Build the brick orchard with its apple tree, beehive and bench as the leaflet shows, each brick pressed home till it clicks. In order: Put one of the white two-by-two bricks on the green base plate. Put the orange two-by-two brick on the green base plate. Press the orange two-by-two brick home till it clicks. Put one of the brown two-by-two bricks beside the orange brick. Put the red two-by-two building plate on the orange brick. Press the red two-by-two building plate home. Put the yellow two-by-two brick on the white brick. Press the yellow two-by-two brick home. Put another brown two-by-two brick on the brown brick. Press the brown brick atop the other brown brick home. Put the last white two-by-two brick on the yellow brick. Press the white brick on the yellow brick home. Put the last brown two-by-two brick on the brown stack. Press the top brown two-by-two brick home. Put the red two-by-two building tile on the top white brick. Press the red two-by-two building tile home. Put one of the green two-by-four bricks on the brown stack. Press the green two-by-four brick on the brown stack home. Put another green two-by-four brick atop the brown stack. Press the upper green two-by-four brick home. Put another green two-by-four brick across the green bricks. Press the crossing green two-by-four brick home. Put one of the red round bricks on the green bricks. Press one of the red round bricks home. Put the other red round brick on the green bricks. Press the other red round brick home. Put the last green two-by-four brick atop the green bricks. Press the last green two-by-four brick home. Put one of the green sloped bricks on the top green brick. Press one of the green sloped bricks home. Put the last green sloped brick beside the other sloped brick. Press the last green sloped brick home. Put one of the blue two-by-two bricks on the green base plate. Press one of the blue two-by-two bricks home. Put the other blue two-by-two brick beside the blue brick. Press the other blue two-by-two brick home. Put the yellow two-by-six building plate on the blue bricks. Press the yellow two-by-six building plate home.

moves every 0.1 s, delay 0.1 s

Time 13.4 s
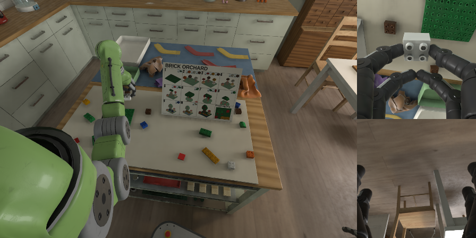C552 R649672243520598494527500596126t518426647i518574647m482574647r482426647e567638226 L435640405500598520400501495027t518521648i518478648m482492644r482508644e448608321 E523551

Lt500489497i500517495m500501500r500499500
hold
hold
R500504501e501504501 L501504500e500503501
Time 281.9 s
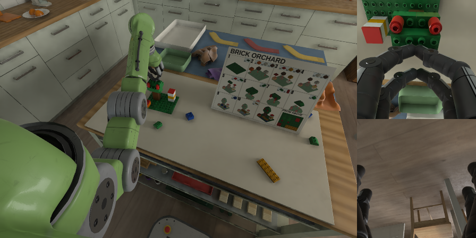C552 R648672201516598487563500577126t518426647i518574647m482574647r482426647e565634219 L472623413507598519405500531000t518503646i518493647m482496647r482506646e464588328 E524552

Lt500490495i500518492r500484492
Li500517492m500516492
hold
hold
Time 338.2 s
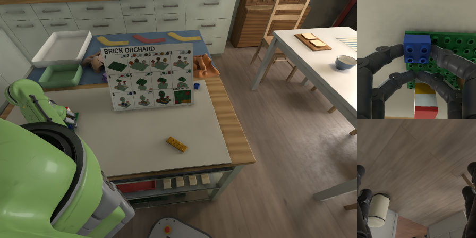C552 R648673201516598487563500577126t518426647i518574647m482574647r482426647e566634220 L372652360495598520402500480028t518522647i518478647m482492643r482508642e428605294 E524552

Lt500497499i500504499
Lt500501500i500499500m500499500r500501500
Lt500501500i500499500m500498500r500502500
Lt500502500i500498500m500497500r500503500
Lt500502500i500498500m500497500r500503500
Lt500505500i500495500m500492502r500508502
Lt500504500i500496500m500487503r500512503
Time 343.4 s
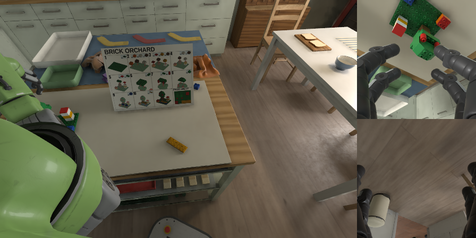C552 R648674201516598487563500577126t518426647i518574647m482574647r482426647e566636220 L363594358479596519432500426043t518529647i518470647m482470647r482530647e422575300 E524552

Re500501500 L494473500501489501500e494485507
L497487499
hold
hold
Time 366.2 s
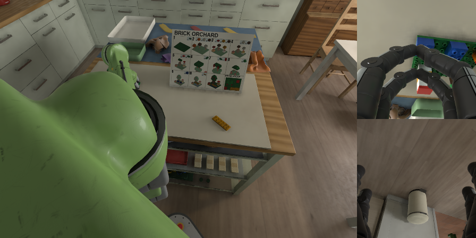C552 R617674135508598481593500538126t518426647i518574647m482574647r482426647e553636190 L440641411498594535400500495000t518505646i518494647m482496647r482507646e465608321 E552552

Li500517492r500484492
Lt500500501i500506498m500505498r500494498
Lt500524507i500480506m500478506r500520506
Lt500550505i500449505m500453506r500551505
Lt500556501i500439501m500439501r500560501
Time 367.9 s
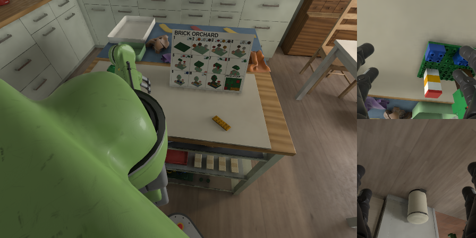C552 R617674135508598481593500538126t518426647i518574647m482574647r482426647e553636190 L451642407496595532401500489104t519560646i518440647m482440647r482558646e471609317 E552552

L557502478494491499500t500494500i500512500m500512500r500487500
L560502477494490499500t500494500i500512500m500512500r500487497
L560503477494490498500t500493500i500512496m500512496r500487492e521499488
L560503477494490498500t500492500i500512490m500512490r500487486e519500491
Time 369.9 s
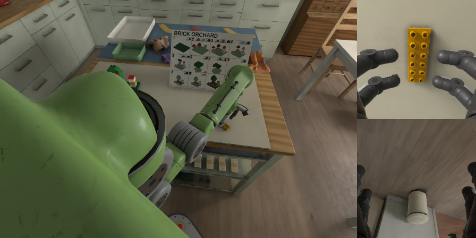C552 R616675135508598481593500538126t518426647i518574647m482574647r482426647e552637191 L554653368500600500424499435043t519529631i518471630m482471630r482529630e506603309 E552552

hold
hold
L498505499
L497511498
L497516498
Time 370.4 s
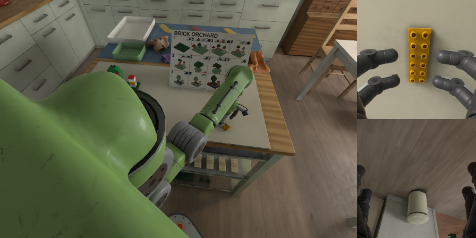C552 R616675135508598481593500538126t518426647i518574647m482574647r482426647e552637191 L554655368500600500424500435042t519529631i518471630m482471630r482529630e506605309 E552552

L498517499
L499515500
L499510500
L499504500
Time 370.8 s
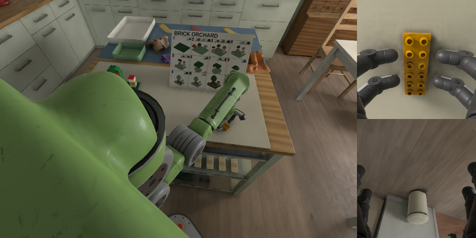C552 R616675135508598481593500538126t518426647i518574647m482574647r482426647e552637191 L554662368500600499424500435042t519529631i518471630m482471630r482529630e505608309 E552552

hold
hold
Lt500496500i500503500m500503500r500498500
Lt500491500i500508500m500508500r500492500
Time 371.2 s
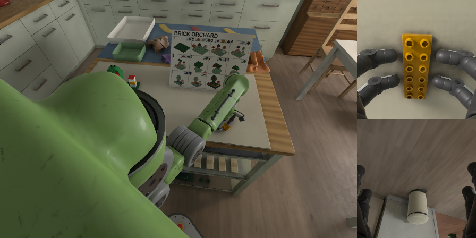C552 R616675135508598481593500538126t518426647i518574647m482574647r482426647e552637191 L554662368500600500424500435041t519528631i518471630m482472630r482529630e505608309 E552552

Lt500488500i500512500m500512500r500488500
Lt500491500i500511500m500511500r500489500
Lt500504499i500501499m500500499r500500499
Lt500502498i500503497m500502497r500499498
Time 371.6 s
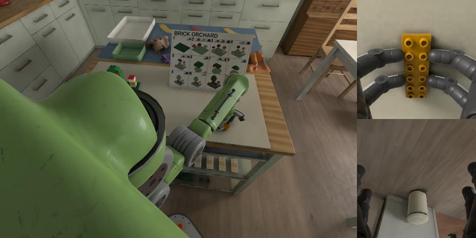C552 R616675135508598481593500538126t518426647i518574647m482574647r482426647e553637191 L554662368500600500424500435027t519521631i518479632m482479631r482521631e505608309 E552552

hold
Lt500497499i500505498m500505498r500495498
Lr500495499
Li500504500m500504500
Lr500495499
hold
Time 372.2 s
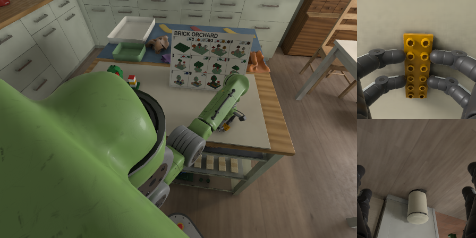C552 R616675135508598481593500538126t518426647i518574647m482574647r482426647e553637191 L554662368500600500424500435026t519522630i518480630m482480630r482522630e505608309 E552552

L499497500i500503499m500503499r500496499
L498492500t500499500
L491483503500499500500
L481477506501497500500i500502499
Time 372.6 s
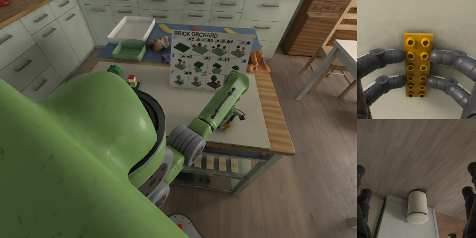C552 R616675135508598481593500538126t518426647i518574647m482574647r482426647e552637190 L553658368500600500424500435026t519522630i518480630m482480630r482521630e505606308 E552552

L466477512501493499500
L452480519500490499500m500502499r500497499e481498503
L443485523500489499500e480501505
L439489524500489500500e479500506
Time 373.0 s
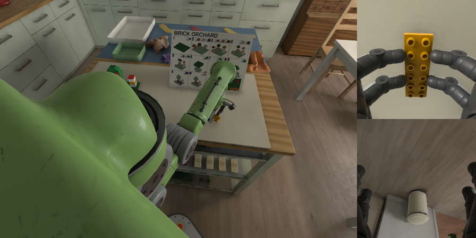C552 R616674135508598481593500538126t518426647i518574647m482574647r482426647e553636191 L535649375502600501433502426026t519522630i518480630m482480630r482521630e497604309 E552552

Re500498500 L438490525501489500500e480503508
L438491525501489500500e481502509
L438492524501488500500e481499511
L438492524501488500500e481496512
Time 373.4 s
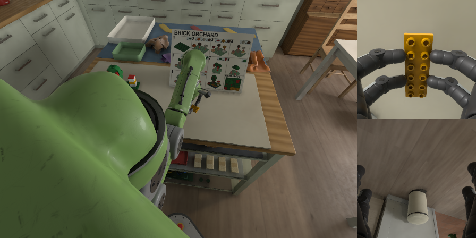C552 R616674135508598481593500538126t518426647i518574647m482574647r482426647e553636190 L509646386503600502446503416026t519522630i518480630m482480630r482521630e489604313 E552552

L437493524501489500500
L437493524501489500500
L438494524501488500500
L438494525502488501500
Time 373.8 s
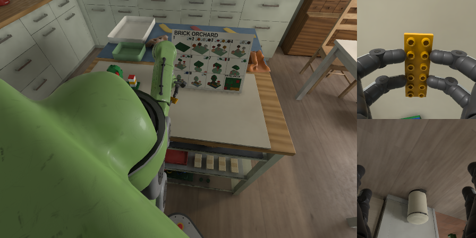C552 R616674135508598481593500538126t518426647i518574647m482574647r482426647e553636190 L483643396503600503461504408026t519522630i518480630m482480630r482521630e480602320 E552552

L438494525502488501500
L438494524502489500500
L438495524502489500500
L438497524502489501500
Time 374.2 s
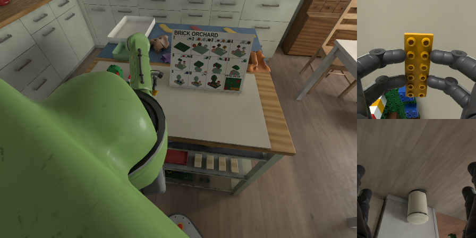C552 R617674135508598481593500538126t518426647i518574647m482574647r482426647e553636190 L457641406503600505477506403026t519522630i518480630m482480630r482521630e469597330 E552552

Re500499500 L441503524502489501500e472495524
L446509523503490501500
L459518519503492501500
L472524515502495501500
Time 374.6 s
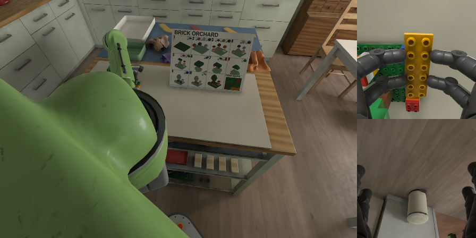C552 R617673134508598481593500538126t518426647i518574647m482574647r482426647e553635190 L436644415502600507490507401026t519522630i518480630m482480630r482521630e460594338 E552552

L486522510
L494514506
L499506502
hold
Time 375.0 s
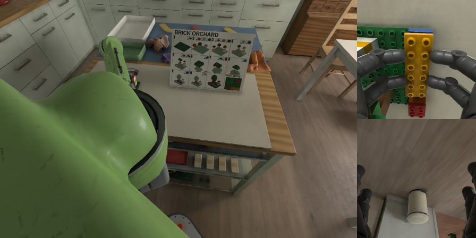C552 R617673134508598481593500538126t518426647i518574647m482574647r482426647e553635190 L430652419502600507493507401026t519522630i518480630m482480630r482521630e456595342 E552552

hold
hold
hold
L501499500
hold
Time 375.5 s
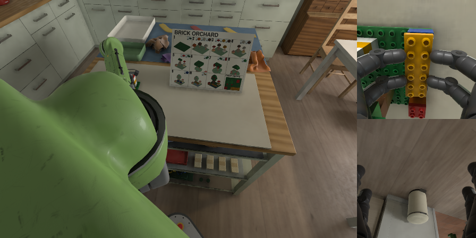C552 R617673135508598481593500538126t518426647i518574647m482574647r482426647e553635190 L430652419501600508493508401026t519522630i518480630m482480630r482521630e456595342 E552552

hold
hold
L500498497500499500500
L499498496499499500500
L499500497
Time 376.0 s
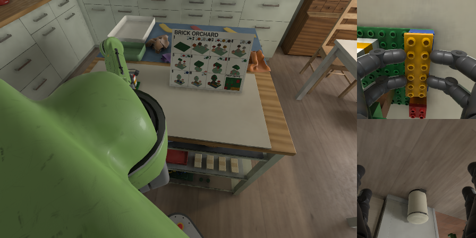C552 R617673135508598481593500538126t518426647i518574647m482574647r482426647e553635190 L430652419501600508493508401026t519522630i518480630m482480630r482521630e456595342 E552552

L499502498499499500500
L500503498
L500502499
hold
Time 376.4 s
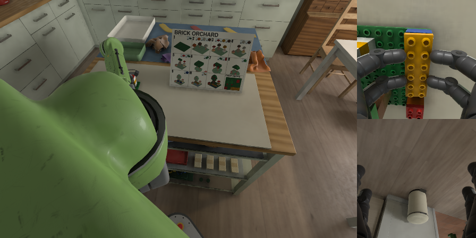C552 R617673135508598481593500538126t518426647i518574647m482574647r482426647e553635190 L430653418501600506494506400026t519522630i518480630m482480630r482521630e456595342 E552552

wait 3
Li500501500m500501500r500498500
Lt500500501i500501500m500501500r500499500
Lt500501500i500499500m500499500r500501500
Lt500502500i500498500m500498500r500502500
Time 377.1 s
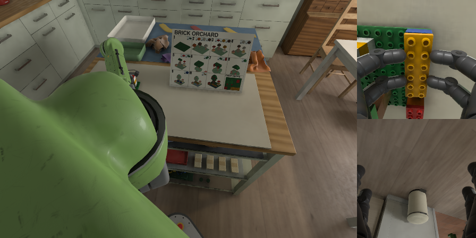C552 R617674135508598481593500538126t518426647i518574647m482574647r482426647e553635190 L430653418501600506494506400026t519522631i518480630m482480630r482521630e456595342 E552552

Lt500503500i500497500m500497500r500503500
Lt500504500i500496500m500496500r500504500
Lt500504500i500494500m500494500r500505500
hold
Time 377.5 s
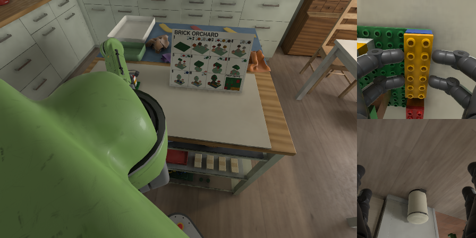C552 R617673134508598481593500538126t518426647i518574647m482574647r482426647e553635190 L430653418501600506494506400033t519526630i518477630m482476630r482525630e456595342 E552552

Li500496500
hold
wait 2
L500498499
L500496498
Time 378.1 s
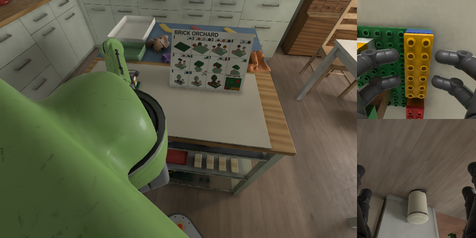C552 R617673135508598481593500538126t518426647i518574647m482574647r482426647e553635190 L430653418501600506494506400040t519528630i518472630m482472630r482528630e456595342 E552552

L500495498
hold
hold
hold
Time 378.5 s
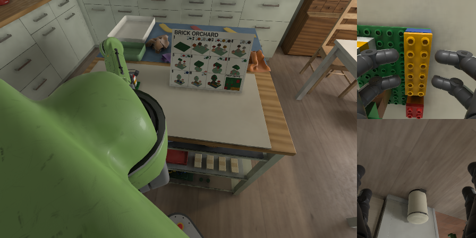C552 R617673135508598481593500538126t518426647i518574647m482574647r482426647e553635190 L430652418501600506494506400040t519528630i518472630m482472630r482528630e456595342 E552552

L500496499
L500493499t500495500i500503500m500502500r500497500
L501493499498501501500t500494500i500505500m500505500r500495500
L501494498497501501500
Lt500502500i500501500m500500501r500499500
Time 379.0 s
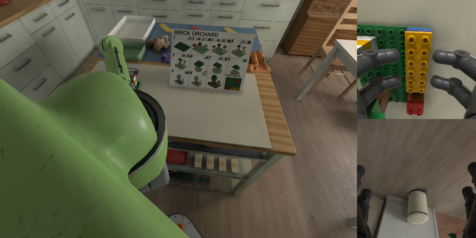C552 R617673135508598481593500538126t518426647i518574647m482574647r482426647e553635190 L430650418500600504494504400032t519523630i518475630m482475630r482525630e456593343 E552552

Lt500500499i500503499m500502499r500497499
Lt500501500i500502500m500502500r500498500
Lt500496500i500505500m500505500r500496500
Lt500496501i500504501r500496501
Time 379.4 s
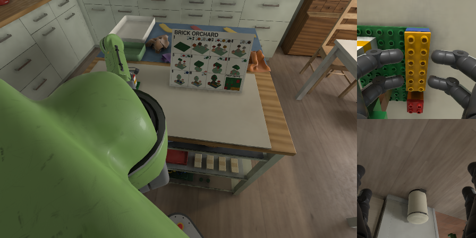C552 R617673134508598481593500538126t518426647i518574647m482574647r482426647e553635190 L430650418500600504493504400030t519524630i518478630m482477630r482522630e456592343 E552552

Lt500496500i500504500m500505500r500496500
Lt500497500i500505500m500505500r500495500
Lt500497500i500505500m500505500r500495500
Lt500497500i500505500m500505500r500495500
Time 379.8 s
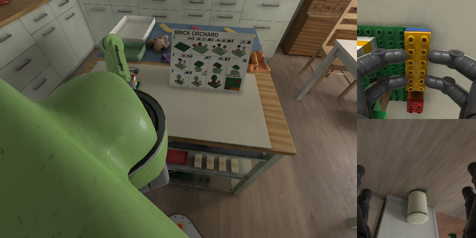C552 R617673135508598481593500538126t518426647i518574647m482574647r482426647e553635190 L430650418500600504494504400020t519519630i518483630m482483630r482517630e456592343 E552552

Lt500496500i500505500m500505500r500495500
Lt500496500i500505500m500505500r500495500
Lt500496500i500505500m500505500r500495500
Lt500496500i500505500m500505500r500495500
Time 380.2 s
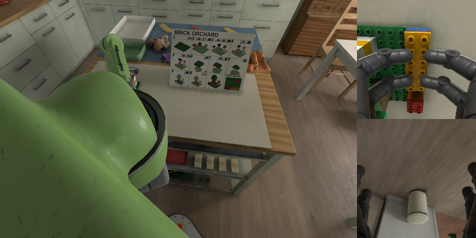C552 R617673135508598481593500538126t518426647i518574647m482574647r482426647e553635190 L430650418500600504494504400009t519514631i518489630m482489630r482511630e456592343 E552552

Lt500496500i500505500m500505500r500495500
Lt500496500i500505500m500505500r500495500
Lt500496500
Lt500495500
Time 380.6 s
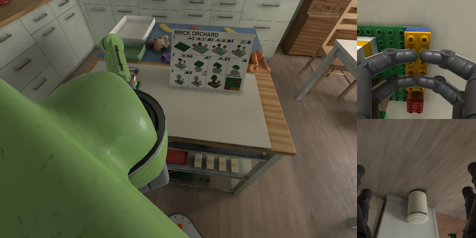C552 R617673135508598481593500538126t518426647i518574647m482574647r482426647e553635190 L430650418500600504494504400000t519509631i518495631m482493631r482507631e456592343 E552552

L500500499499501500500t500495500
L500502499497501500500t500498498i500504497m500505497r500495497
L500505500497500500500t500496496i500508495m500509495r500491495
L500508499
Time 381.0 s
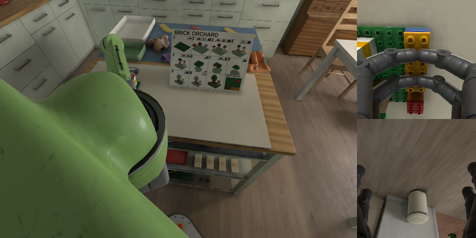C552 R617673135508598481593500538126t518426647i518574647m482574647r482426647e553635190 L430650418500600502493502400000t519507632i518494631m482494631r482506631e456591345 E552552

L500509499
L500513498t500496498
L500515498499500500500
hold
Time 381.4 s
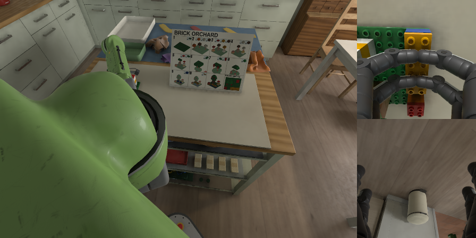C552 R616674135508598481593500538126t518426647i518574647m482574647r482426647e552635192 L430652420499600501493501400000t519507630i518495630m482494630r482506630e455592347 E552552

hold
hold
hold
L500503498t500494497i500510495m500511495r500489495
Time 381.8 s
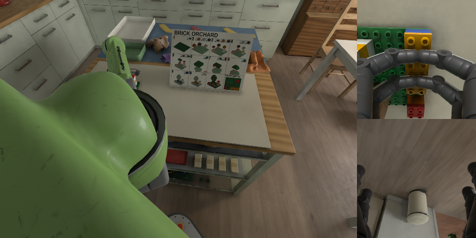C552 R616674135508598481593500538126t518426647i518574647m482574647r482426647e553635191 L430653419499600501493501400000t519507630i518495630m482494630r482506630e455592347 E552552

L500495498m500512494r500488494
L500490499i500511494
L502485498500501500500i500510494
L511477496500503501500t500501501i500501501m500502500r500498500
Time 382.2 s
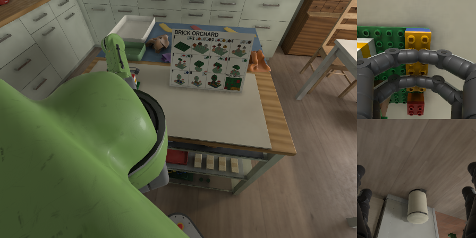C552 R617673134508598480593500538126t518426647i518574647m482574647r482426647e553635190 L431649418500600500493500400000t519507630i518496630m482494631r482505631e456590345 E552552

L521471494500506503500t500517509i500480510m500482509r500518509
L536470492501509504500t500526512i500469510m500467511r500530509
L549474490501512505500t500527509i500466509m500467509r500533509e530505485
L558477488500513506500t500518503e534507485
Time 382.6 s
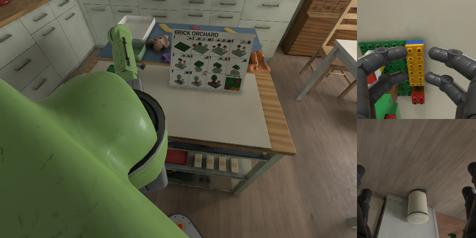C552 R617673135508598481593500538126t518426647i518574647m482574647r482426647e553635190 L441639416495600502483501401036t519527641i518475640m482473641r482525640e462589342 E552552

L560479488500514506500
L557482488501513506500m500497500
L551484489501512505500
L538488491501509503500t500502500
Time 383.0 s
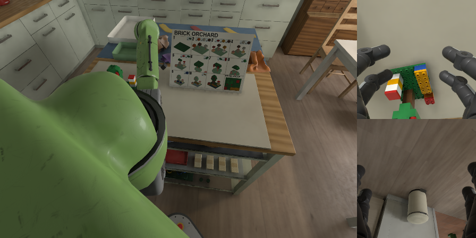C552 R616674135508598481593500538126t518426647i518574647m482574647r482426647e552635190 L467631411486599506462500407065t519539642i518459642m482459643r482541643e478592334 E552552

L524492494500505502500
L511496497500502501500t500501501
L503499499
hold
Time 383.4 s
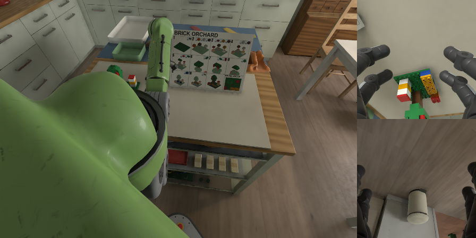C552 R616674135508598481593500538126t518426647i518574647m482574647r482426647e553635190 L474629410484598507458500409066t519541643i518459642m482459643r482541643e482592332 E552552

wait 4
L499499499
hold
hold
L499500498
hold
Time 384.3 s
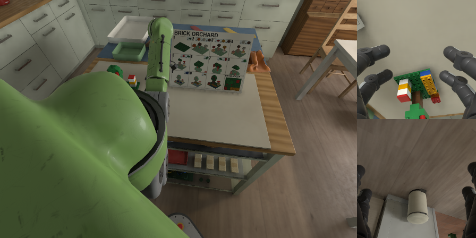C552 R616674135508598481593500538126t518426647i518574647m482574647r482426647e553635190 L474629410484598507458500409066t519541643i518459642m482459643r482541643e482592333 E552552

L499499499
hold
hold
hold
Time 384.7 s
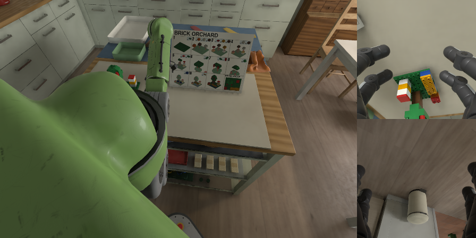C552 R616674135508598481593500538126t518426647i518574647m482574647r482426647e553635190 L474629410484598507458500409066t519541643i518459642m482459643r482541643e481592332 E552552

hold
hold
hold
hold
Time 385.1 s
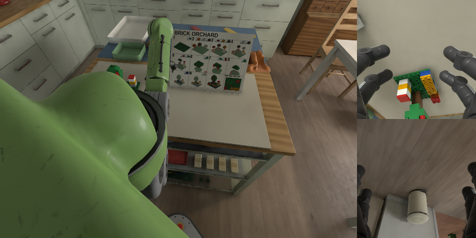C552 R616674135508598481593500538126t518426647i518574647m482574647r482426647e553635190 L474629410484598507458500409066t519541643i518459642m482459643r482541643e481592332 E552552

hold
hold
hold
hold
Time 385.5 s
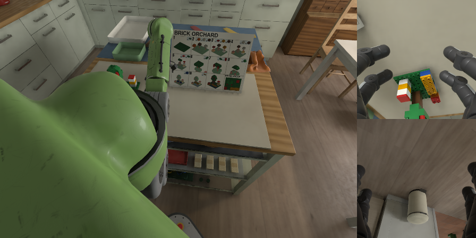C552 R616674135508598481593500538126t518426647i518574647m482574647r482426647e553635190 L474629410484598507458500409066t519541643i518459642m482459643r482541643e481592332 E552552

done
